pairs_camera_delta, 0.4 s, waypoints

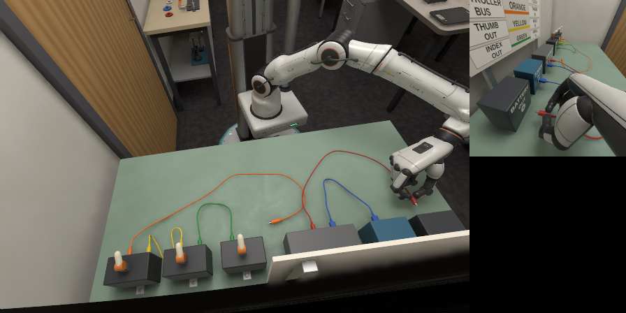R 553 132 709, 11 90 42, -99 11 3, 0, tips 25 51 155, 26 77 157, 9 64 89, -15 61 80, -31 59 72. Base. Camera 748, -9 -56 -82

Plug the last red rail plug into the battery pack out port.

position x=+3 y=+25 z=-10 rotation rx=-0.7 ry=-0.1 rz=-0.7 thumb thumb_x=+1 thumb_y=+8 thumb_z=-4 index index_x=+2 index_y=-7 index_z=-4 middle middle_x=+0 middle_y=+0 middle_z=+0 ring ring_x=+0 ring_y=+0 ring_z=+0 little little_x=+1 little_y=+0 little_z=+0 | base forward=+0 left=+0 turn_left=+0.0
